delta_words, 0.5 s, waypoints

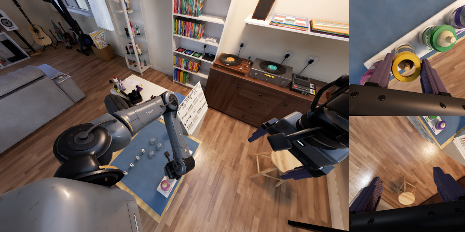R 253 309 97, 0 100 0, -42 0 91, 94. L -13 808 156, -4 98 18, 97 0 24, 51. Base. Camera 1733, 0 81 58, 100 0 0

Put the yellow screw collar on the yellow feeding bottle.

R up 1 L down 4 cw 1 close 9 B500500500
